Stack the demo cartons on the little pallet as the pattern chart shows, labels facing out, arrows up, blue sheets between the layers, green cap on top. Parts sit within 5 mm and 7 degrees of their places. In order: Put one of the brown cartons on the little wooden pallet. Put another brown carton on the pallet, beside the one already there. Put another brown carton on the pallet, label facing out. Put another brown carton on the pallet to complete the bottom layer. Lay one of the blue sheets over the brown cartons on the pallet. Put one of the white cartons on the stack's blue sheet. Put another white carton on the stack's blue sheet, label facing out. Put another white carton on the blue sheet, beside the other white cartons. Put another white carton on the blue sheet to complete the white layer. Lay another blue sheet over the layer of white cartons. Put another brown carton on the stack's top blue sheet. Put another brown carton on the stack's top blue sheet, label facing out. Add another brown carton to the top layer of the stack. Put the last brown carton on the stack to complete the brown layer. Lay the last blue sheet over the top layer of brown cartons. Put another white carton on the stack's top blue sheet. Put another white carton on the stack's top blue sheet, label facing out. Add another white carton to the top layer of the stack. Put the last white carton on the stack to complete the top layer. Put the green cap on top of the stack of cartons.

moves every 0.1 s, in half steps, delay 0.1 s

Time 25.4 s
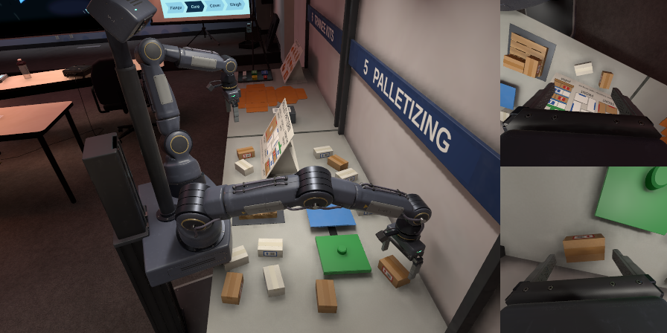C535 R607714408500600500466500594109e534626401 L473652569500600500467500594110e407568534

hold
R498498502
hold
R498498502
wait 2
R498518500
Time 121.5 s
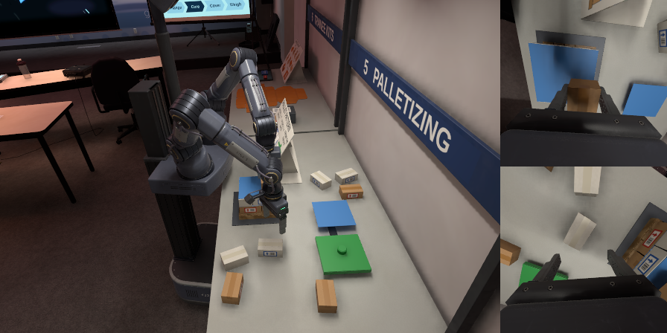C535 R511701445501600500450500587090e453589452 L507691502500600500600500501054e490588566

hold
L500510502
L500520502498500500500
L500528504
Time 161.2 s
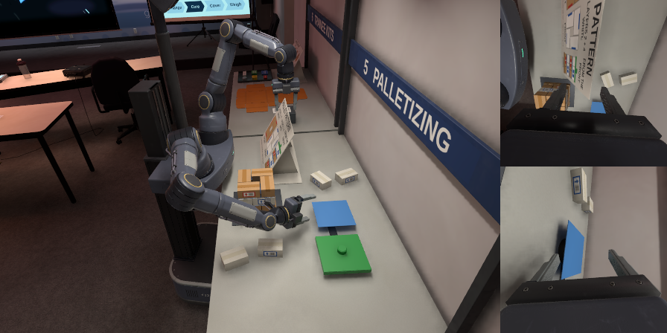C535 R548709473580528553523404517095e444642425 L533643560500600500600500501066e479570615

hold
R498496504
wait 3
R506506496512508498500
R512512488522516498500
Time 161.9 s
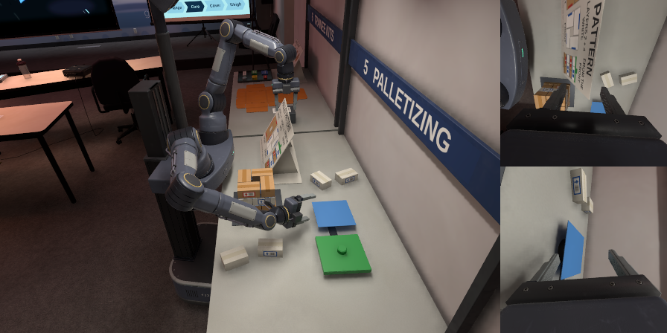C535 R548709474580528553523404517095e444642425 L533643560500600500600500501066e479570615

R512512488522516498500
R508506494514510498500
R502502498508504500500
R500498500502502500500
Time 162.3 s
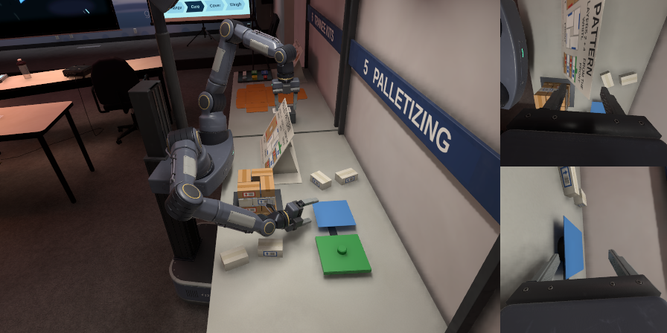C535 R551712471585520549523403501095e442651425 L533643560500600500600500501066e479570615

hold
hold
R508500502
R520502504
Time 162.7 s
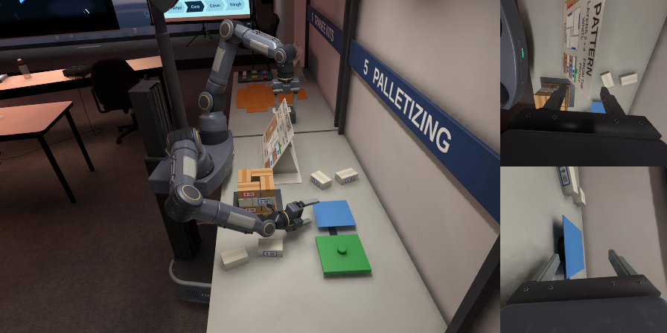C535 R551712471585520548523403500095e442652425 L533643560500600500600500501066e479570615

R528504504
R528506504
R522504502
R514502502
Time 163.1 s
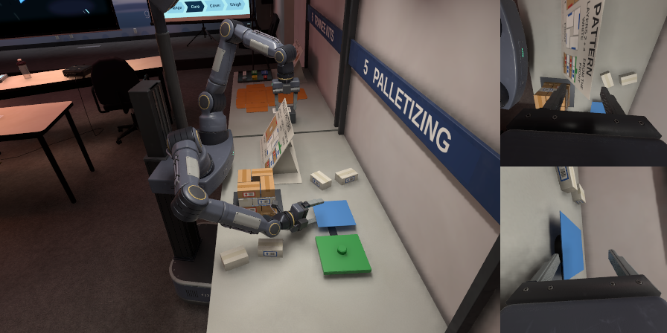C535 R556713472585520548523403500095e447653426 L533643560500600500600500501066e479570615

hold
R500498502
hold
R500498502500500500460
R500498502500500500460
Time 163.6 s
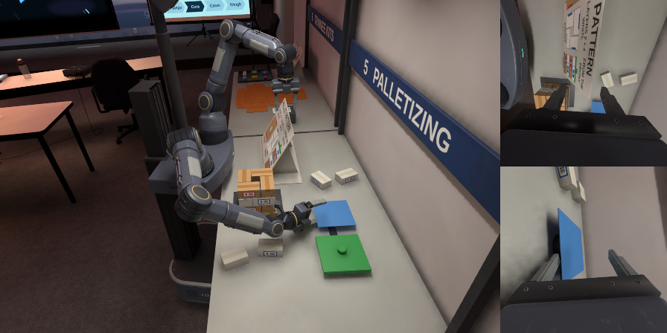C535 R558713472585520548523403500095e448654426 L533643560500600500600500501066e479570615

R498498502500500500460
hold
hold
R498498502498500500460
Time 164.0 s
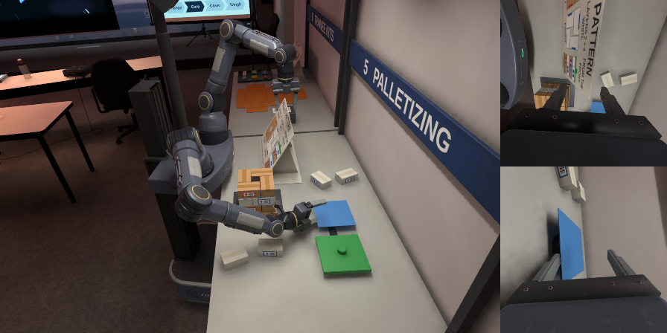C535 R558713472585520548523403500084e448654426 L533643560500600500600500501066e479570615

R498498502498500500460
R500498502500500500460
R500498502500500500460
R498498502500500500460
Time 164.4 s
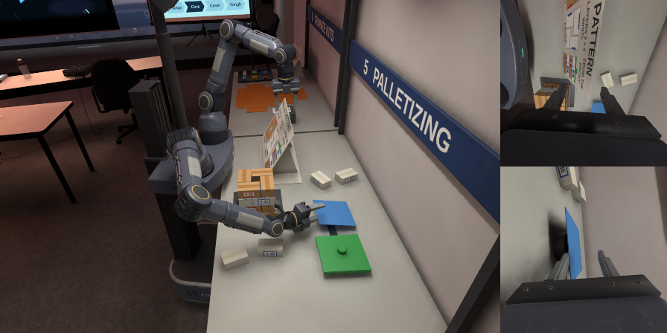C535 R558713472585520548523403500049e448654426 L533643560500600500600500501066e479570615

R498498502500500500465
hold
hold
hold
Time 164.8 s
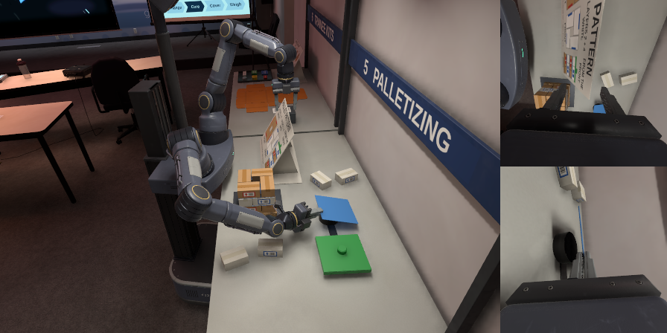C535 R559713472585520548523403500001e448654426 L533643560500600500600500501066e479570615

hold
hold
R496480502500498498500
R490462504500494498500
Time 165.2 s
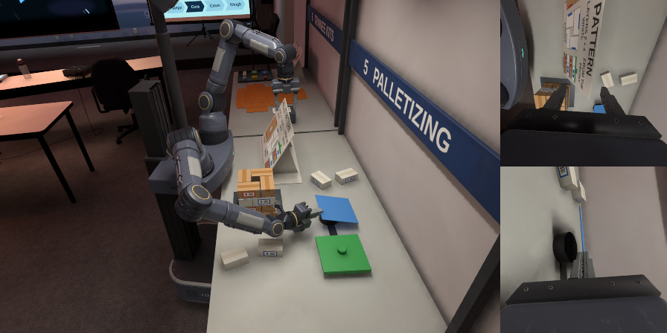C535 R558712472585520548523403500001e448653426 L533643560500600500600500501066e479570615

R476452510500482498500
R462450516502470498500
R458452516502464498500
R454458516502462498500
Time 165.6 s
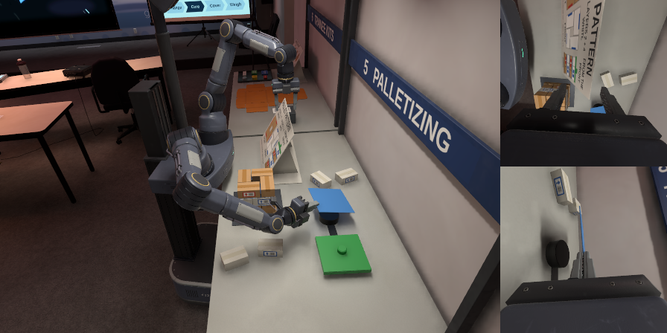C535 R553704473577519560521402503001e449642426 L533643560500600500600500501066e479570615

R452462518502460498500
R452466516502460498500
R452468516502460498500
R452470514502462498500
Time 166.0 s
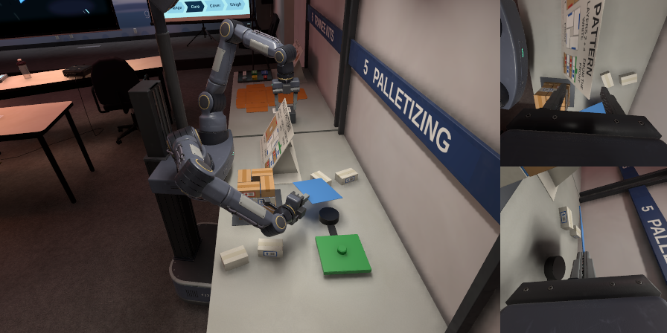C535 R543696476558517580519402507001e453632429 L533643560500600500600500501066e479570615

R452470514502462498500
R450472514502462498500
R450472514502462498500
R450474512502462498500
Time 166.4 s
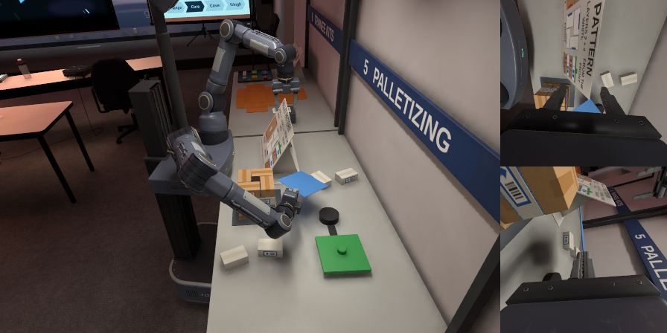C535 R533691478534515593515402511001e456628430 L533643560500600500600500501066e479570615

R450474512502460498500
R450476512502462498500
R452478510502462498500
R450478510502462498500
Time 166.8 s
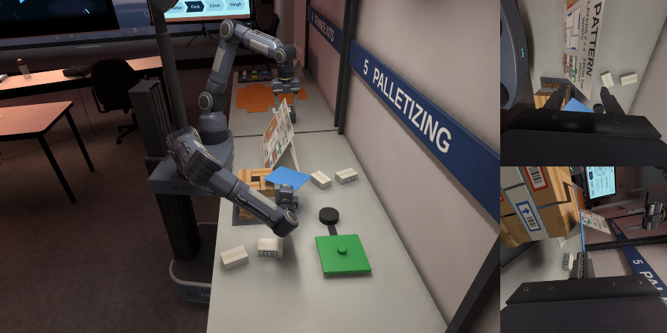C535 R523686480507514599511401513001e459627432 L533643560500600500600500501066e479570615

R450480510502462496500
R450482510502462496500
R452486508502462498500
R452488506502462498500
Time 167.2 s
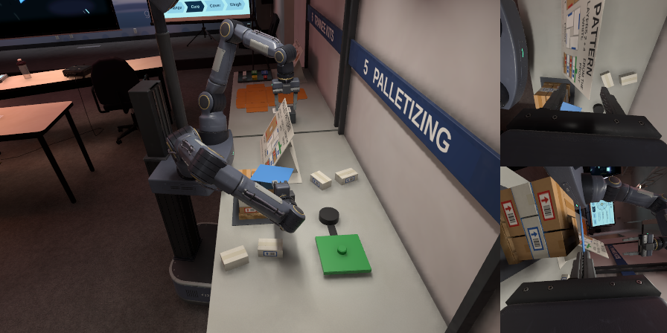C535 R513682482480513597505401514001e463626434 L533643560500600500600500501066e479570615

R454490506502464498500
R458492506502468498500
R468496506502476500500
R478498504500484500500
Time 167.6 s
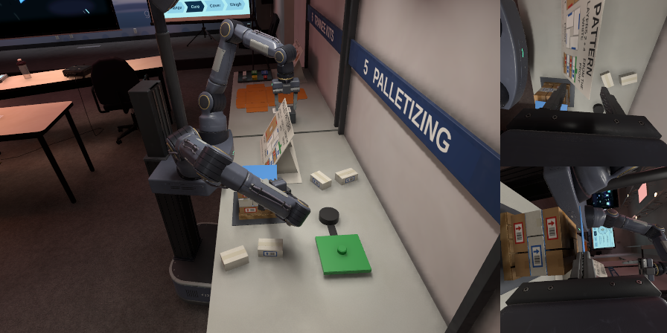C535 R504680482457512590501401513001e466626436 L533643560500600500600500501066e479570615

R488498502500492500500
hold
hold
R500512504
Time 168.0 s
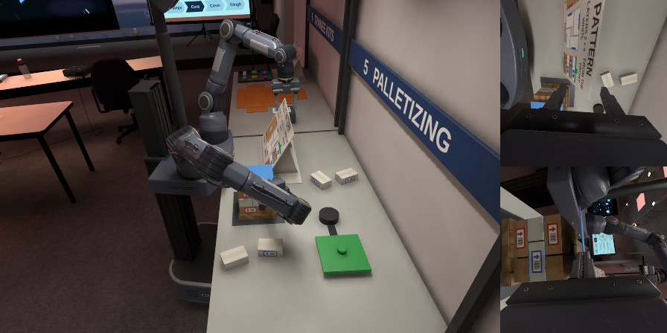C535 R502680482453512587500401513001e467626436 L533643560500600500600500501066e479570615

R500524504
R500526504
R498520502
R498514502498502498500
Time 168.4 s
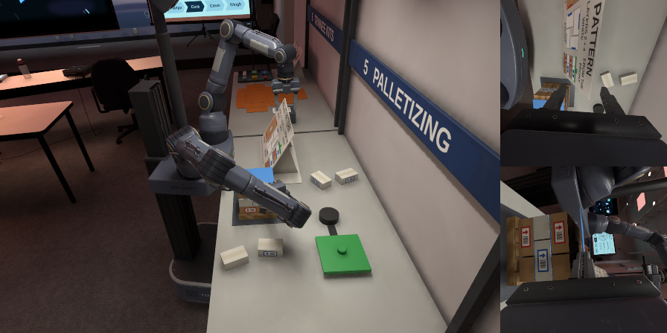C535 R502685483453512587500401513001e469628436 L533643560500600500600500501066e479570615

R498508502498502498540
R498502502500500500540
R498500502500500500540
R498498502500500500540
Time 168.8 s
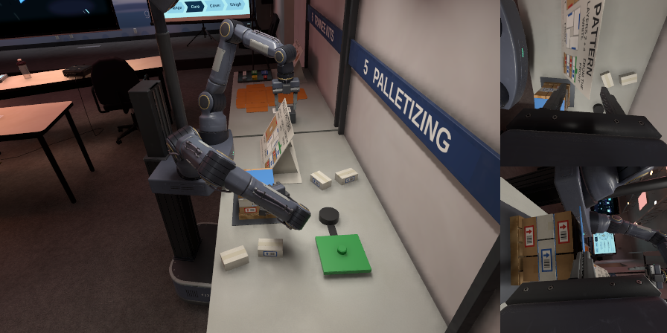C535 R502687483453512588500401514001e469630436 L533643560500600500600500501066e479570615

R498498502500500500540
R498498502500500500538
hold
hold
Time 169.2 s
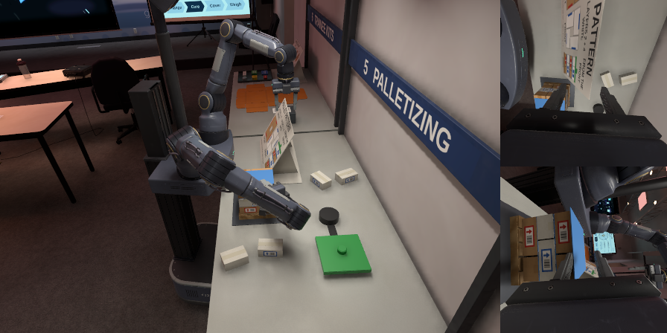C535 R502687483453512588500401514042e469630436 L533643560500600500600500501066e479570615

hold
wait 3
R490500494
R480498486
R470494482
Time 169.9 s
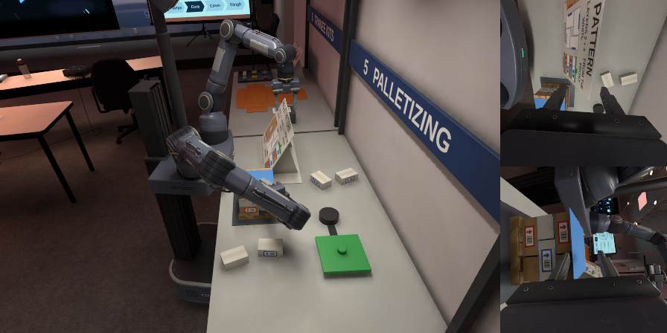C535 R501687482453512588500401514053e468630436 L533643560500600500600500501066e479570615

R466490486
R468488494
R474486502
R486490512
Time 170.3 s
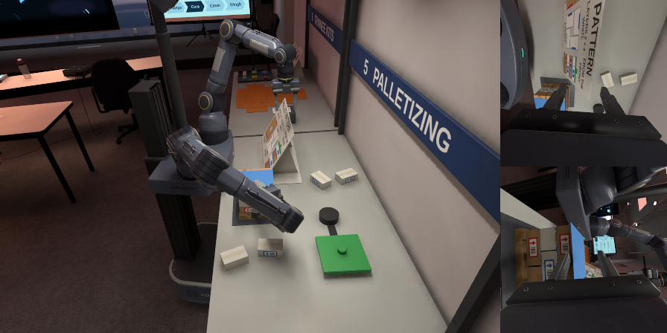C535 R495685479454512588500401514053e464626434 L533643560500600500600500501066e479570615

R494496518
R498498520
R498498518
R498498516
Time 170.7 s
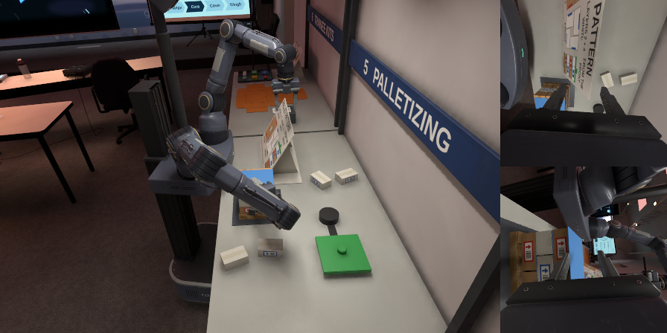C535 R493684481453512588500401514053e463624434 L533643560500600500600500501066e479570615

R498498514
hold
hold
hold
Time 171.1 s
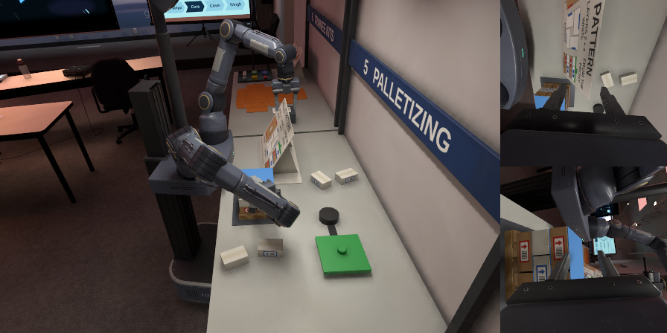C535 R493684484453512588500401514053e463624434 L533643560500600500600500501066e479570615

R502486496498500500500
R510474492496500496500
R534468506488502490500
R558472526478504484529
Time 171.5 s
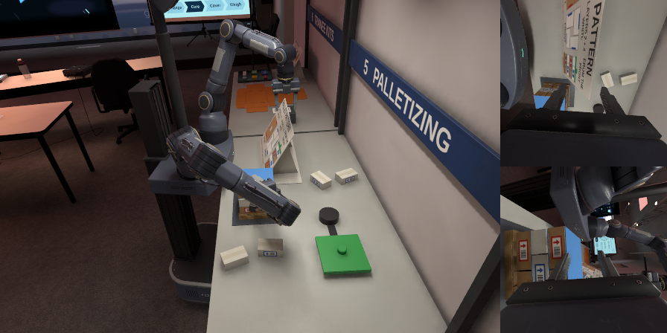C535 R494682483454514588499401515053e463622435 L533643560500600500600500501066e479570615

R574476542472506480500
R576486548472506478500
R580496552472508478500
R582504552470508478500
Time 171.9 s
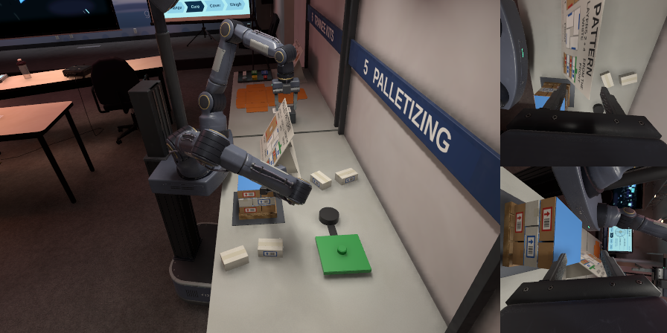C535 R509677490460535585487406532072e467613441 L533643560500600500600500501066e479570615

R582514552470508476500
R582520552470508476500
R582528550472508476500
R580532548472508478500
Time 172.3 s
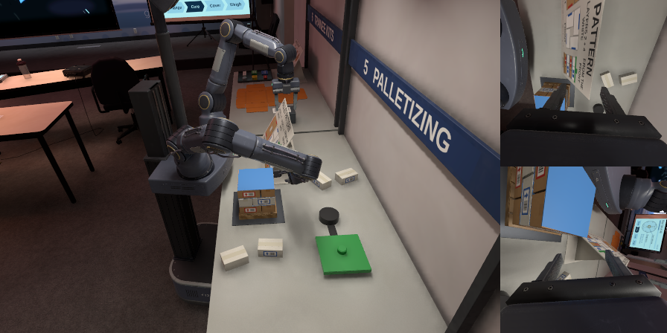C535 R526680500472558576474419552082e474608448 L533643560500600500600500501066e479570615

R580538548470508478500
R582542550470508476500
R582546548472508476500
R582548548472508476500
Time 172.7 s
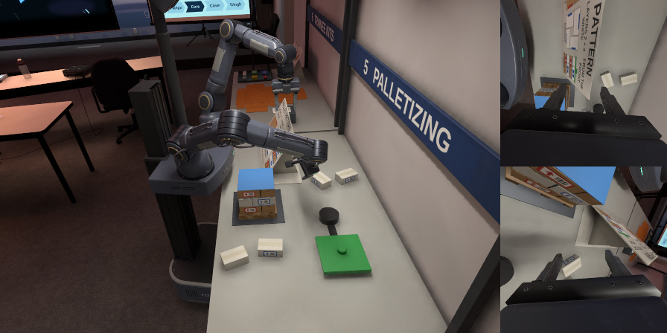C535 R544688511486576564465436569082e484608458 L533643560500600500600500501066e479570615

R582548548472508476500
R582548546472508476500
R582548546472508474500
R582546546472508474500
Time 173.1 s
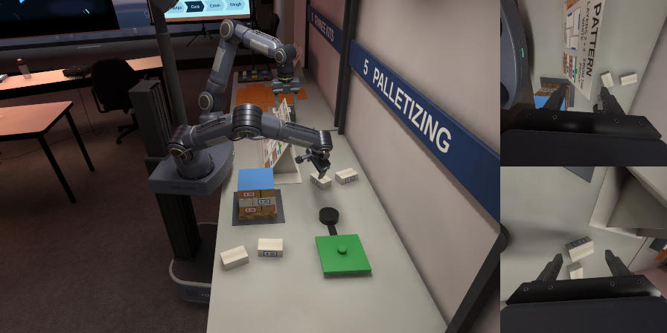C535 R562698521503588547460458581082e494609471 L533643560500600500600500501066e479570615

R582546546470508474500
R582546544470508476500
R578544542474508476500
R570540538476508478500
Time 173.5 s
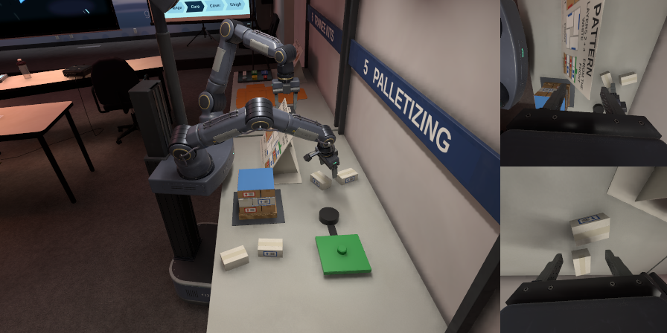C535 R580708531522593528459482590082e504613489 L533643560500600500600500501066e479570615

R552530528482506482500
R532518518488504488500
R514508504
hold
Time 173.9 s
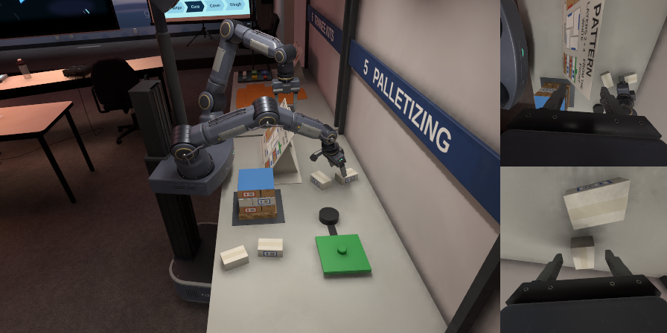C535 R591714537534593515462499592082e508619504 L533643560500600500600500501066e479570615

R498500498498500500500
hold
hold
hold
